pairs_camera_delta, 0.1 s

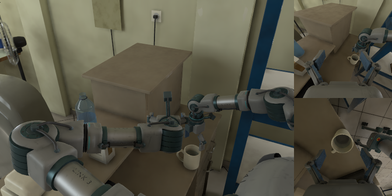R 218 211 1119, 3 86 52, 50 43 -75, 96. L 71 62 841, 5 -19 98, 100 1 -5, 96. Base. Camera 901, -1 -86 -51

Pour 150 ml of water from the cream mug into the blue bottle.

R: position x=+0 y=+4 z=+3 | L: position x=+0 y=+0 z=+0
